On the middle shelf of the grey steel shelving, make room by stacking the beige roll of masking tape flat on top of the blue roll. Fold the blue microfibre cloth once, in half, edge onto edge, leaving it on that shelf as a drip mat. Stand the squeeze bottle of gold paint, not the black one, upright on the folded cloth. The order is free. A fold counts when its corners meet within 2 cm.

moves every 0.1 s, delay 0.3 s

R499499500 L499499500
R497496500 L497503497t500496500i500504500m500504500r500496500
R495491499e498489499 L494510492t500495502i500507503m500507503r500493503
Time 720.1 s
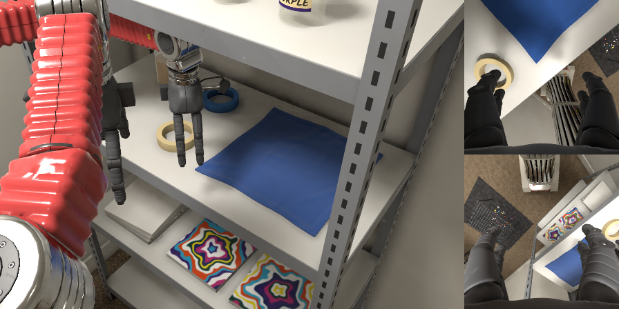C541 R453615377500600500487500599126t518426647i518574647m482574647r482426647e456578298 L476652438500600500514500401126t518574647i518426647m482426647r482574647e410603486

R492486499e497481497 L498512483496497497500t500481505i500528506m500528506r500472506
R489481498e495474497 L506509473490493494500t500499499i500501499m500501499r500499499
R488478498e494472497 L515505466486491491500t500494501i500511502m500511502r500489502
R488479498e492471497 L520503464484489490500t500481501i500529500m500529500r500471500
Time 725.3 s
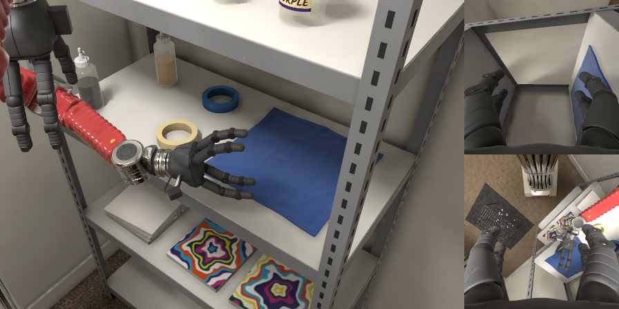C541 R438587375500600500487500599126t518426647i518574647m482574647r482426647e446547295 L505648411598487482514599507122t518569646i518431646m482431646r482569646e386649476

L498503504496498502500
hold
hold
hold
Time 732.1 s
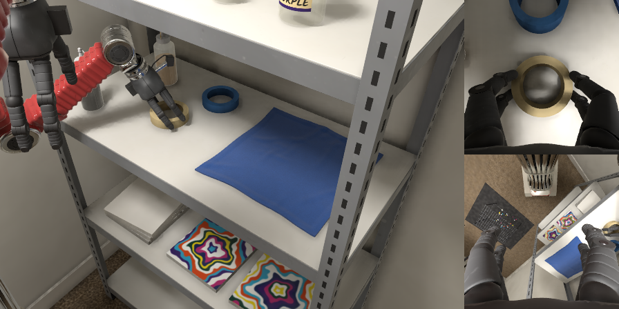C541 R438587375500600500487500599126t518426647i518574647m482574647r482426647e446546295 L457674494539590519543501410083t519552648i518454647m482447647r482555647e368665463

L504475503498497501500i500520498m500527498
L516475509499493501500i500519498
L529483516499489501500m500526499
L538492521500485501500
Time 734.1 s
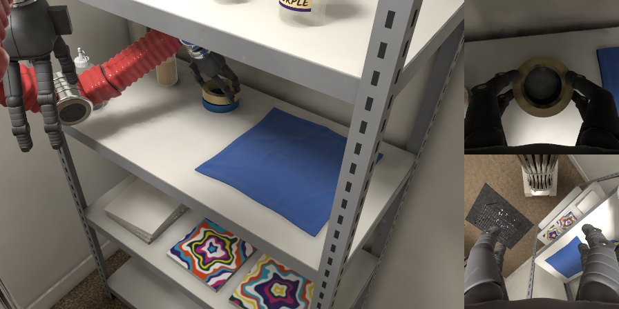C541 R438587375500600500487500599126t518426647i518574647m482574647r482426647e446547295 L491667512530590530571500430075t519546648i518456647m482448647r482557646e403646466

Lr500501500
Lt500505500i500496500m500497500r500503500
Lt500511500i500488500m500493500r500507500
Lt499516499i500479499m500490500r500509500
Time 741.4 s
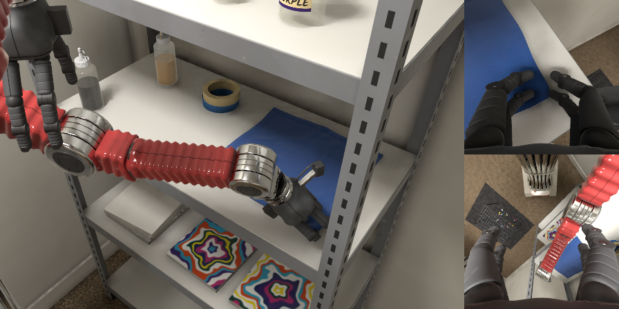C541 R438587375500600500487500599126t518426647i518574647m482574647r482426647e446547295 L542674399557579523537500407024t518520647i518480647m482481646r482520647e429631408

L497502503t500496500i500505500m500503501r500495500
L498502504t500494500i500505500m500503501r500495500
L498501504t500495500i500505500m500503501r500495500
L498502503t500494500i500505500m500503501r500495500
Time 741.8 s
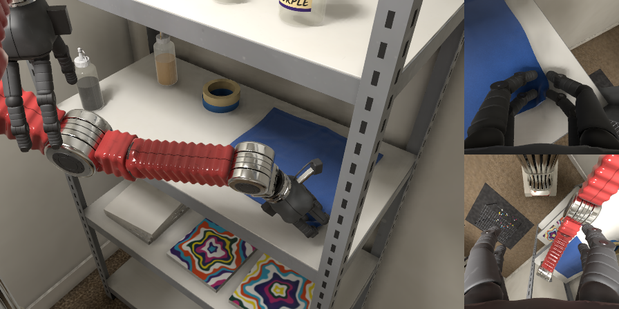C541 R438587375500600500487500599126t518426647i518574647m482574647r482426647e446547295 L541674401558579523537500407012t518514647i518486647m482486646r482515647e428633409

Lt500494500i500505500m500503501r500495500
Lt500494500i500506500m500504501r500494500
Lt500494499i500507499m500505500r500493499
Li500508499m500506500r500492499
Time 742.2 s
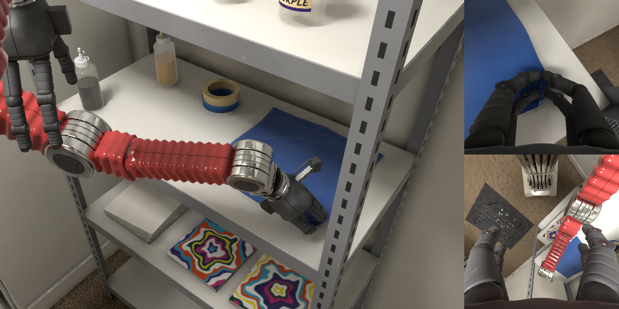C541 R438587375500600500487500599126t518426647i518574647m482574647r482426647e446547295 L541674402558579522537499407000t518507647i518492647m482491646r482512647e428634410

Li500507498m500504499r500494498
Lt500486493i500520490m500518491r500480490
Lt500474484i500536476m500534478r500464477
Lt500464474i500548459m500546463r500452461
Lt500463472i500549456m500547460r500450458
Lr500451459
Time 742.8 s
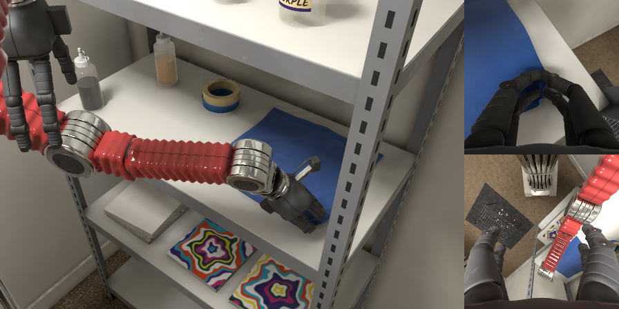C541 R437587375500600500487500599126t518426647i518574647m482574647r482426647e446547295 L541674402558579522537499407000t518504648i518493649m482492647r482510648e428634410

Lm500546461
Lt500465473
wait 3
L499498500
L498492503500497498500
L496484506500493495500
L493474511500490493500
L491466516500489492500
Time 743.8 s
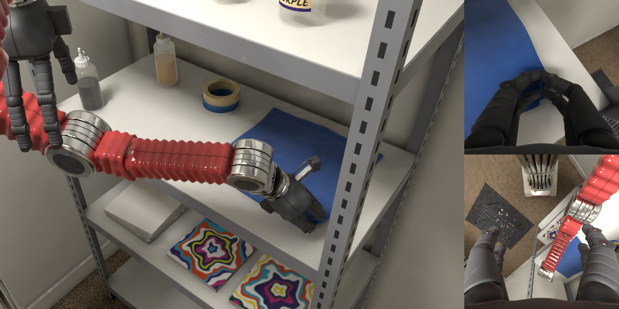C541 R438587375500600500487500599126t518426647i518574647m482574647r482426647e446547295 L541674402557579523538499407000t518502647i518494648m482493647r482509647e428634410

L490465522500489491500
L490469526501491491500
L490473530502492491500
L489477533502492490500e491514518
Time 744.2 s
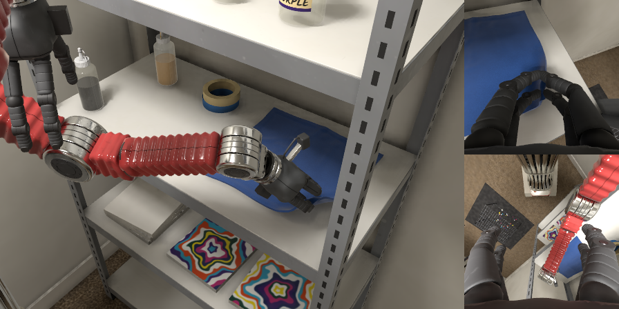C541 R438587375500600500487500599126t518426647i518574647m482574647r482426647e446547295 L538662408562572531551494414000t518502647i518494648m482493647r482509647e425638412

L487481535502492491500e489515520
L485485536501493492500e489513519
L484488538500493493500
L482491538500493495500
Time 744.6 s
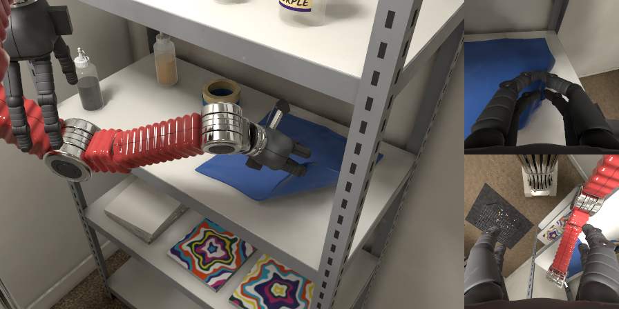C541 R438587375500600500487500599126t518426647i518574647m482574647r482426647e446547295 L534652420567563540559488420000t518502647i518494648m482493647r482509647e421644418

L480496537499493497500
L478500535498493497500
L474504532497493498500e483515516
L470507530497493500500e481515516
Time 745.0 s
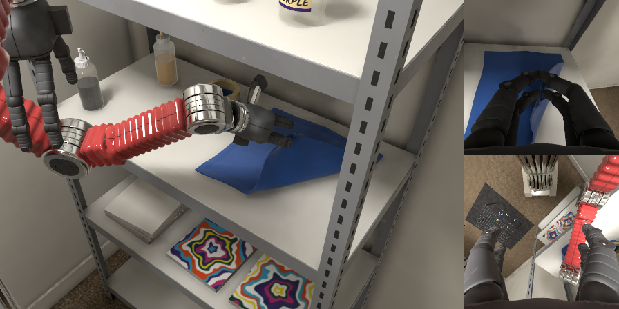C541 R438587375500600500487500599126t518426647i518574647m482574647r482426647e446546295 L527647437568556547565482426000t518502647i518494648m482493647r482509647e416650426

L469510526497494500500e478516512
L468512521497495499500e475517509
L465516516498495499500e470519507
L464517511499496499500e467519505
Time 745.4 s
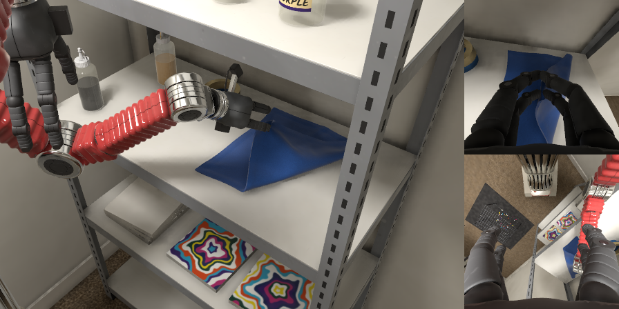C541 R438587375500600500487500599126t518426647i518574647m482574647r482426647e446547295 L515649453564557551572478435000t518502647i518494648m482493647r482509647e408657433

L469514507e471516504
L478510505500498499500e479511503
L489504502
L497500501
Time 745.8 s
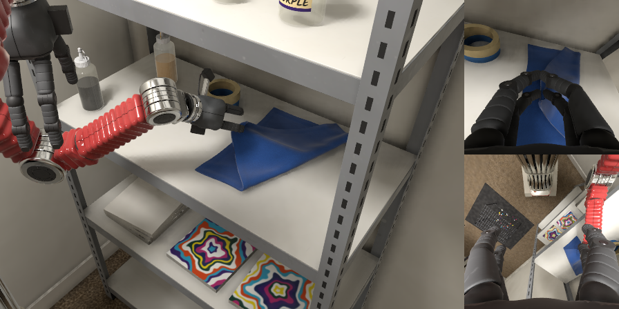C541 R438587375500600500487500599126t518426647i518574647m482574647r482426647e446546295 L502656459562557553575475439000t518502647i518494648m482493647r482509647e396665436

hold
hold
hold
hold
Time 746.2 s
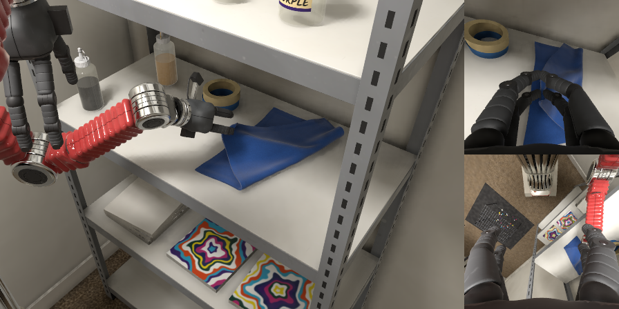C541 R438587375500600500487500599126t518426647i518574647m482574647r482426647e446547295 L496659460562557554576474441000t518502647i518494648m482493647r482509647e390668437

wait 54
L498499499
L494501495
L489504489
L484507483
L480508479
L480509476
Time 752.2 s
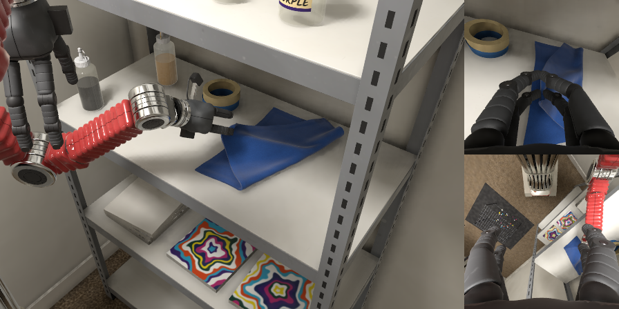C541 R438587375500600500487500599126t518426647i518574647m482574647r482426647e446546295 L495659459562557554576474441000t518502647i518494648m482493647r482509647e389668437

L482509478e484507491
L485509478e486506492
L486509479e487505490
L489507483
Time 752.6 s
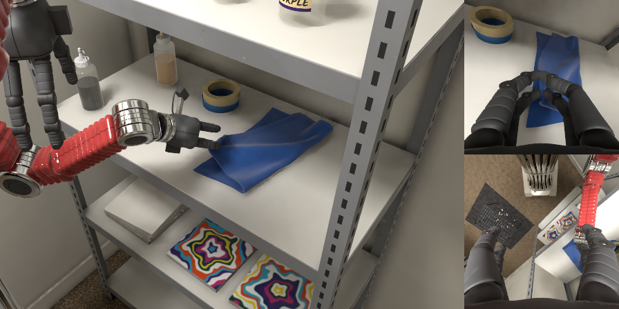C541 R438587375500600500487500599126t518426647i518574647m482574647r482426647e446547295 L488663452562557554576474441000t518502647i518494648m482493647r482509647e382672431

L492504487
L495502493
hold
hold
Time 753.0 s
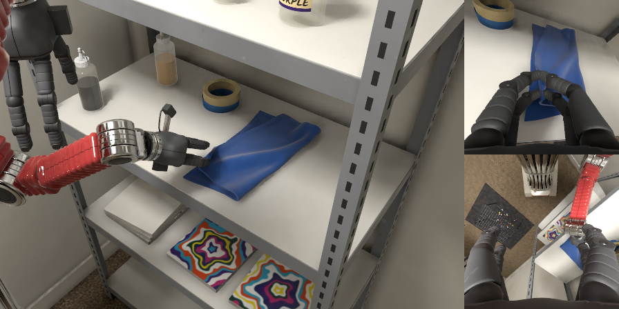C541 R438587375500600500487500599126t518426647i518574647m482574647r482426647e446547295 L482667442562557554576474441000t518502647i518494648m482493647r482509647e376674428

hold
hold
hold
hold
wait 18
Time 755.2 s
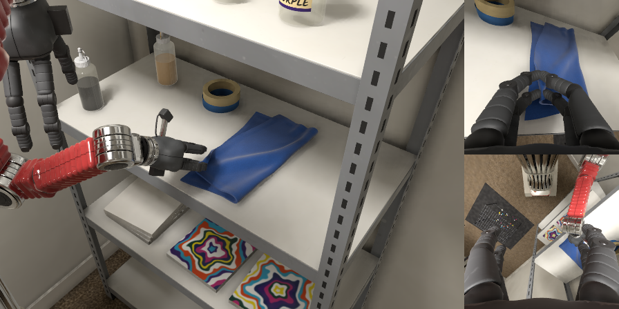C541 R438587375500600500487500599126t518426647i518574647m482574647r482426647e446547295 L480668440562557554576474441000t518502647i518494648m482493647r482509647e375674427

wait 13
L505493504502500499500
L511487508504499497500
L517481513505499496500
L521477517506499495500e519493511
L523473519508498493500e520491514
L521472518509498493500e518491512
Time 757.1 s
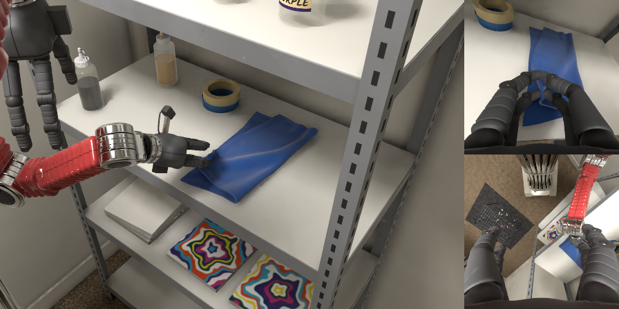C541 R438587375500600500487500599126t518426647i518574647m482574647r482426647e446547295 L483666442563554556576474440000t518502647i518494648m482493647r482509647e377674427

L519470516509498492500e516492510
L516468515509498492500e515492510
L511467514509498492500e512493511
L506468513509498492500
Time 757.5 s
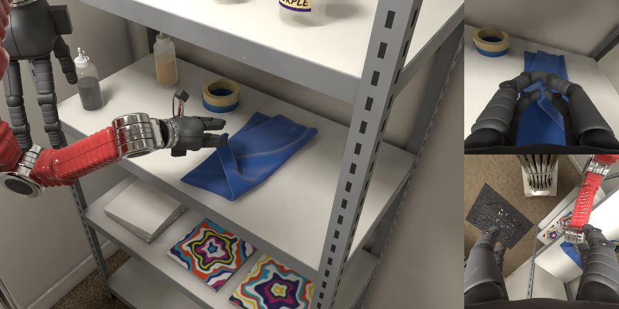C541 R438587375500600500487500599126t518426647i518574647m482574647r482426647e446546295 L493655450565542563575475439000t518502647i518494648m482493647r482509647e386670432

L500468512508499493500
L495469511507499494500
L490468510506499495500e500497511
L487469509506499495500r500452460e499497512
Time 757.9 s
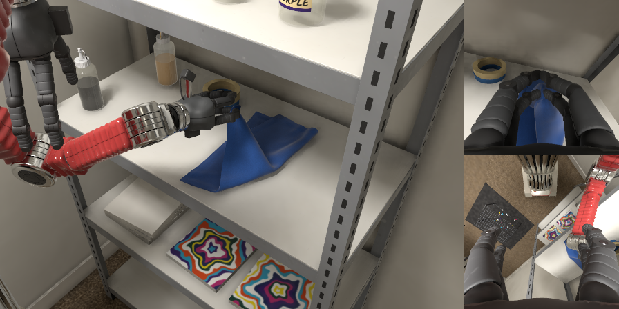C541 R438587375500600500487500599126t518426647i518574647m482574647r482426647e446547295 L499641456567525570574474438000t518502647i518494648m482493647r482509647e391667437

L486469509505499495500e499497512
L486471509505498496500e499498510
L488476507504499497500e499498508
L491483504503499497500e499499506
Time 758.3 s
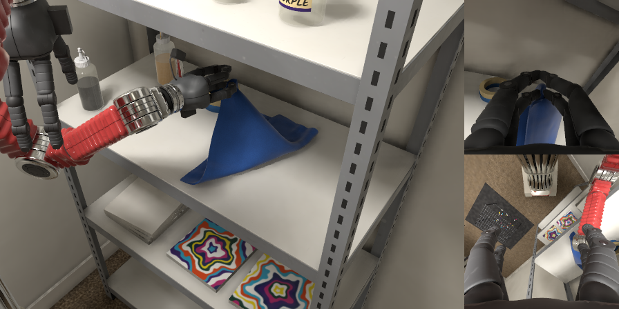C541 R438587375500600500487500599126t518426647i518574647m482574647r482426647e446546295 L496629461568514572573475437000t518502647i518494648m482493647r482508647e392666441

L494490502
L498496501
hold
hold
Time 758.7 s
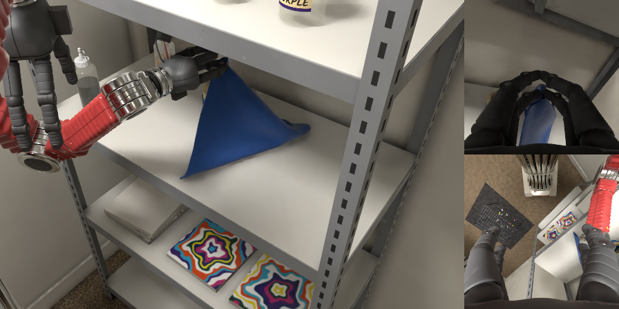C541 R438587375500600500487500599126t518426647i518574647m482574647r482426647e446547295 L491618464567505574573475436000t518502647i518494648m482493647r482508647e391665445

hold
hold
hold
hold
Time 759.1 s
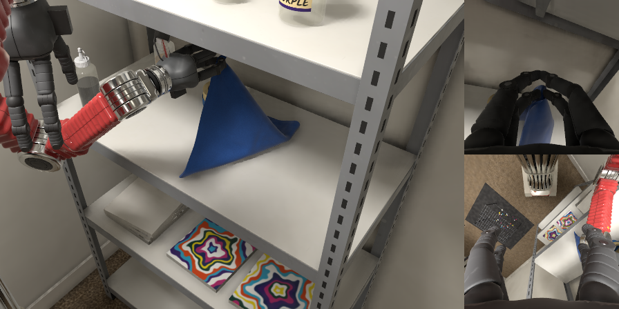C541 R438587375500600500487500599126t518426647i518574647m482574647r482426647e446547295 L490616465567504575573475436000t518502647i518494648m482493647r482508647e391665445

hold
hold
hold
hold
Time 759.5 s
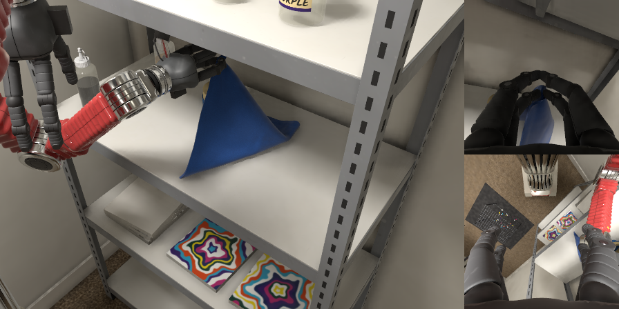C541 R438587375500600500487500599126t518426647i518574647m482574647r482426647e446547295 L490616465567504575573475436000t518502647i518494648m482493647r482508647e391665445

hold
hold
hold
hold
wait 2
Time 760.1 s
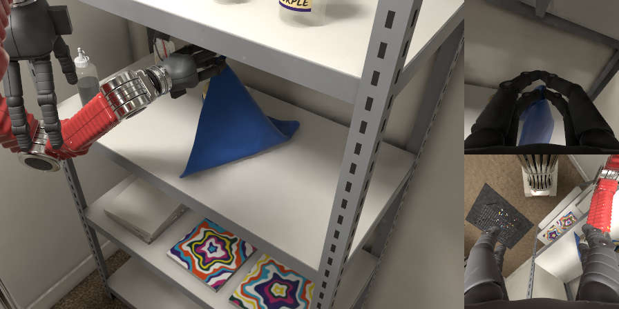C541 R438587375500600500487500599126t518426647i518574647m482574647r482426647e446547295 L490616465567504575573475436000t518502647i518494648m482493647r482508647e391665445

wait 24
L500499499
L503504495498501501500
L508510490496501503500
L513518484495501505500
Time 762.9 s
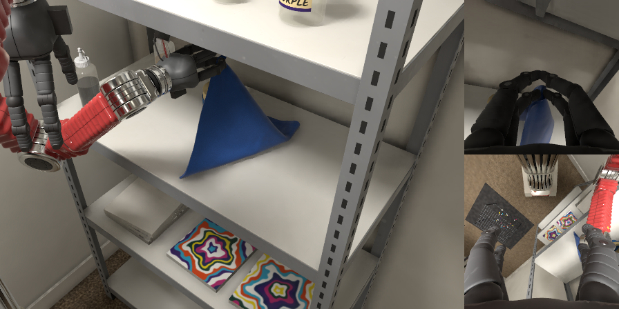C541 R438587375500600500487500599126t518426647i518574647m482574647r482426647e446547295 L490616465567504575573475436000t518502647i518494648m482493647r482508647e391665445

L516523480493501505500
L514525480492502506500e507500483
L508525481492502506500e503501486
L500526482492502506500e497504486
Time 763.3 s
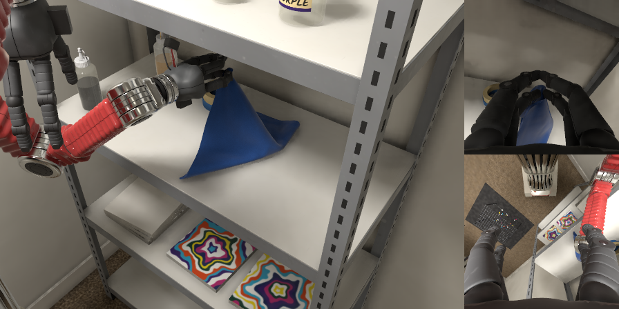C541 R438587375500600500487500599126t518426647i518574647m482574647r482426647e446547295 L495623459567512573573475437000t518502647i518494648m482493647r482508647e393665441

L493527482492502506500e492507487
L487527483492502507500e488508488
L483527484492501507500e484509489
L481527485492501506500e482509489
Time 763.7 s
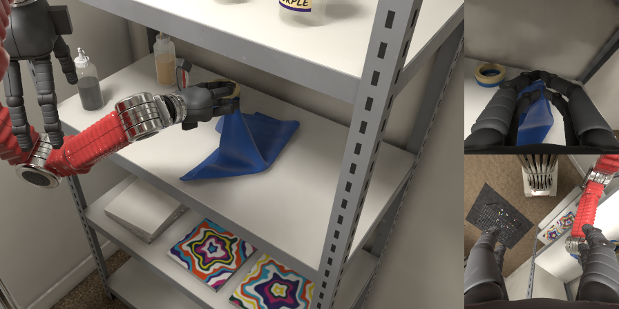C541 R438587375500600500487500599126t518426647i518574647m482574647r482426647e446546295 L497635451567527569574474438000t518502647i518494648m482493647r482508647e395666434

L480528485492502506500e481510490
L480527485492502506500e482509490
L481526485492501506500e483508490
L484522488494501505500
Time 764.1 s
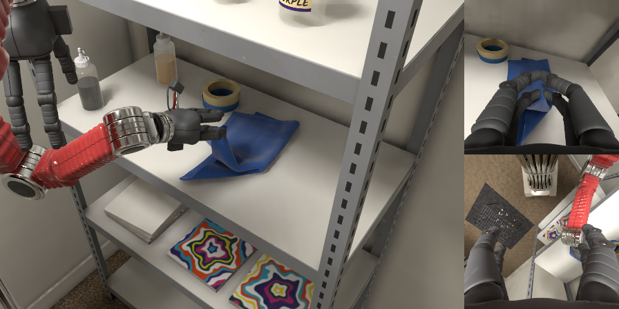C541 R438587375500600500487500599126t518426647i518574647m482574647r482426647e446546295 L491647444566540564575474439000t518502647i518494648m482493647r482509647e388669429

L489515492496501504500
L494507496
L498501499499500501500
hold
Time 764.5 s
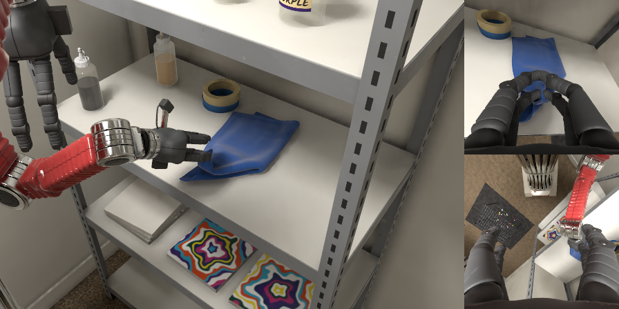C541 R438587375500600500487500599126t518426647i518574647m482574647r482426647e446547295 L483660438563553557576474440000t518502647i518494648m482493647r482509647e380673425

hold
hold
hold
hold
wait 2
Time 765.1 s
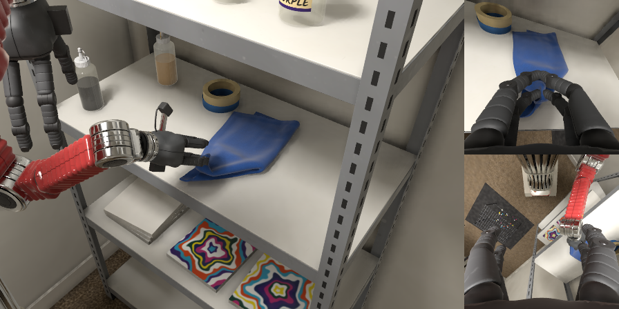C541 R438587375500600500487500599126t518426647i518574647m482574647r482426647e446547295 L482661437562555556576474440000t518502647i518494648m482493647r482509647e379673424

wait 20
L500498500
L505494499501500500500
L512489499502501500500
L519484499503502501500
L524480499504502501500e527488502
L526478498504502501500e529486502
L525478498504502501500e527486500
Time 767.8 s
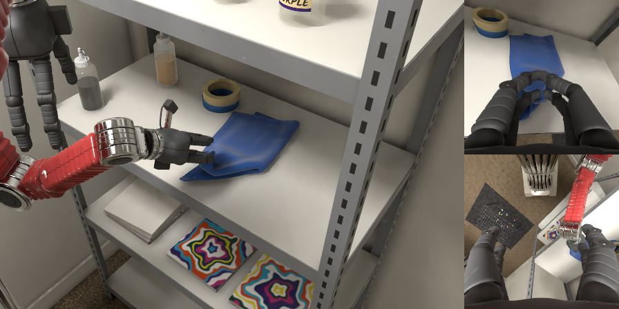C541 R438587375500600500487500599126t518426647i518574647m482574647r482426647e446547295 L486658437563553556575476439000t518502647i518494648m482493647r482509647e382672424

L525478497504502500500e527486499
L525478496504503500500e526485499
L525479495505503501500e524484498
L524479494505503501500e524483497
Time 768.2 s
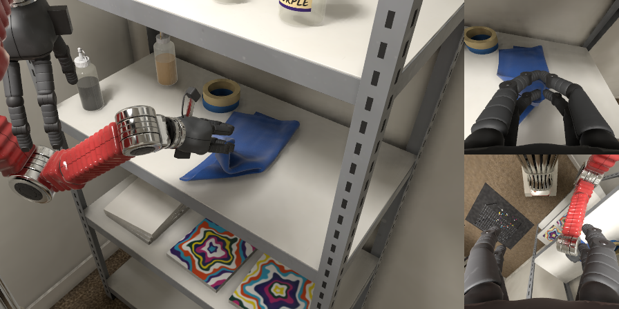C541 R438587375500600500487500599126t518426647i518574647m482574647r482426647e446546295 L497649436563551558574481436000t518502647i518494648m482493647r482509647e395667424

L524479493505502501500e523482497
L523480492504502501500e522482497
L519483493503503500500
L513488495503502500500
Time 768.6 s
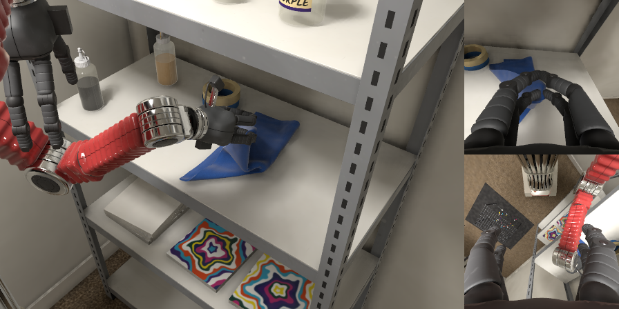C541 R438587375500600500487500599126t518426647i518574647m482574647r482426647e446547295 L507641434565548559572486432000t518502647i518494648m482493647r482509647e406660423

L505492498
hold
L499498500
hold
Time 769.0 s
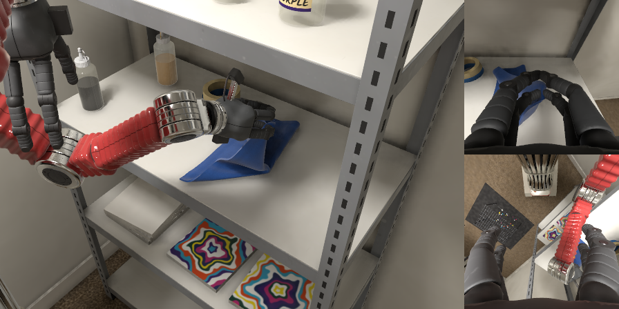C541 R438587375500600500487500599126t518426647i518574647m482574647r482426647e446547295 L517634431566545560570491429000t518502647i518494648m482493647r482509647e414653422

hold
hold
hold
hold
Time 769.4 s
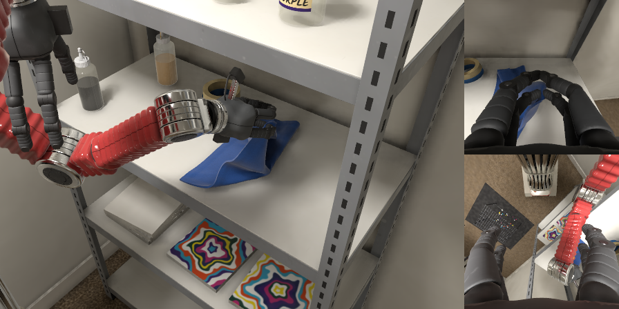C541 R438587375500600500487500599126t518426647i518574647m482574647r482426647e446547295 L517634432566545560570491429000t518502647i518494648m482493647r482509647e414652421

hold
hold
hold
hold
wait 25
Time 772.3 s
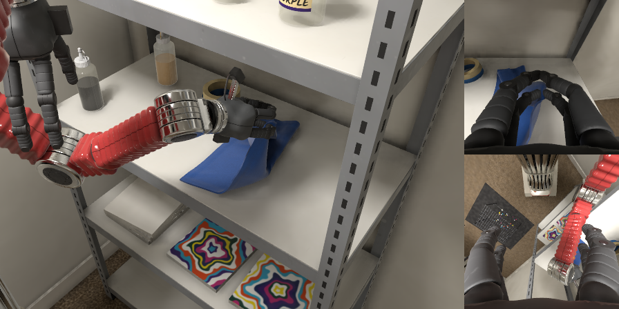C541 R438587375500600500487500599126t518426647i518574647m482574647r482426647e446547295 L517634432566545560570491429000t518502647i518494648m482493647r482509647e414652421

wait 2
L498504490499501502500
L497510480498501504500
L495513477498501505500
L493513480498500505500
L492514484497500504500
L492514487497501504500
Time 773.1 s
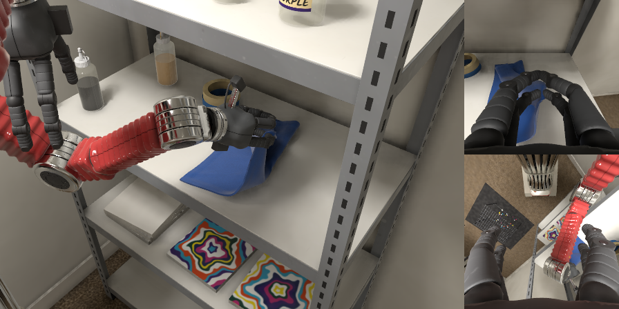C541 R438587375500600500487500599126t518426647i518574647m482574647r482426647e446547295 L516637426565549558570493429000t518502647i518494648m482493647r482509647e414653419

L494508492
L497502497500500501500
hold
hold
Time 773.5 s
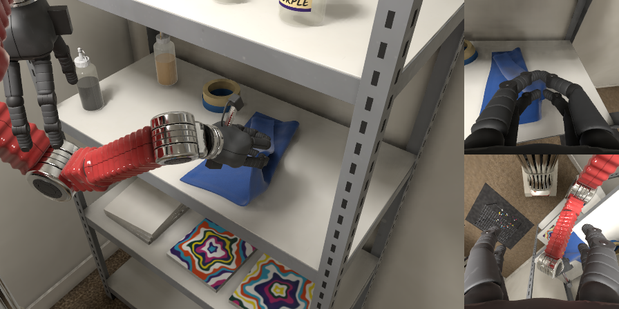C541 R438587375500600500487500599126t518426647i518574647m482574647r482426647e446547295 L513644420562555556570494428000t518502647i518494648m482493647r482509647e412654414

hold
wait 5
L493499504499500499500e496504506
L486501509498500499500e490509510
L479504515497499498500e484514511
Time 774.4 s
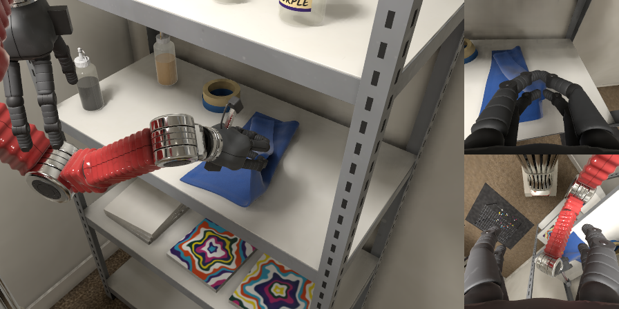C541 R438587375500600500487500599126t518426647i518574647m482574647r482426647e446547295 L513645419562555556570495429000t518502647i518494648m482493647r482509647e412654413

L474505519496499497500
L473507519496499497500
L473510517496499498500
L473513514496499498500
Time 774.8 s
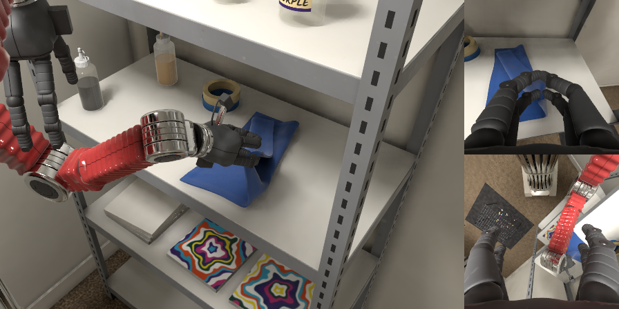C541 R438587375500600500487500599126t518426647i518574647m482574647r482426647e446546295 L508646423563556555570491429000t518502647i518494648m482493647r482509647e408658417

L473515512496499497500e471516510
L474516510497499497500e470515510
L475518509497499498500e469514508
L478518506497499498500e472511505
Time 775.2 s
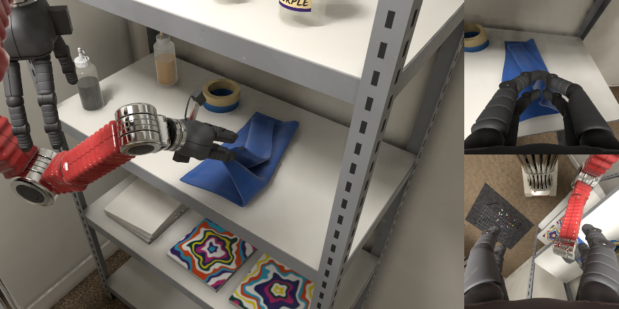C541 R438587375500600500487500599126t518426647i518574647m482574647r482426647e446547295 L496651430564556552570484431000t518502647i518494648m482493647r482509647e396666421

L480517504498499498500e472510504
L481518502498499499500e473508503
L482518500e475507503
L486513500499500499500
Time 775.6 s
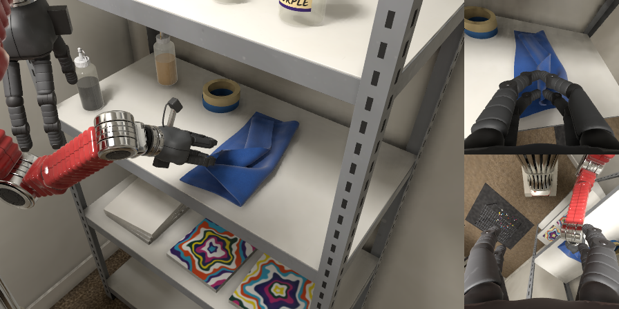C541 R438587375500600500487500599126t518426647i518574647m482574647r482426647e446547295 L486658434566557550570478432000t518502647i518494648m482493647r482509647e382672425

L490509500
L495505499499500500500
L498501499
hold
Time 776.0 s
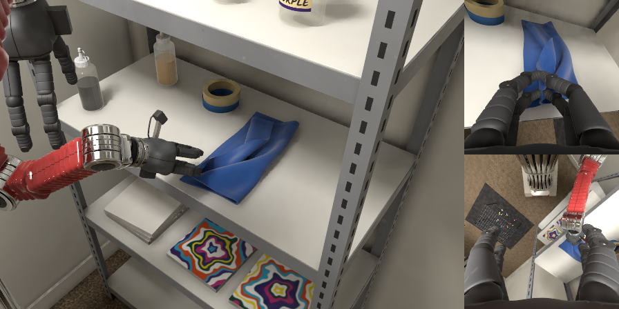C541 R438587375500600500487500599126t518426647i518574647m482574647r482426647e446547295 L478666434567556549570475433000t518502647i518494648m482493647r482509647e372675426

hold
hold
hold
hold
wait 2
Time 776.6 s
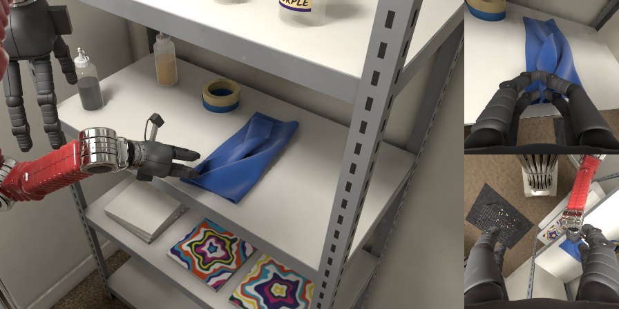C541 R438587375500600500487500599126t518426647i518574647m482574647r482426647e446547295 L477668434567557548570474434000t518502647i518494648m482493647r482509647e370676426

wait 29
L499505501
L499510501500499500500
L499508501
hold
hold
hold
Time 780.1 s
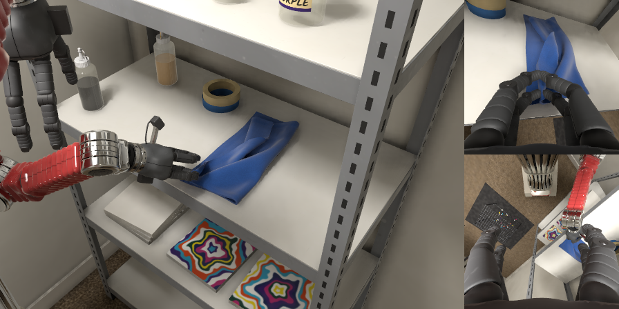C541 R438587375500600500487500599126t518426647i518574647m482574647r482426647e446547295 L477670435566557549571474434000t518502647i518494648m482493647r482509647e369676426

hold
Lt500469477i500545462m500543466r500456465
Lt500487490i500526482m500524485r500474484
Lt500509498i500498496m500497497r500501497
Lt500517500i500486499m500487500r500511499
Lm500486501r500513500
Lm500488502r500512501
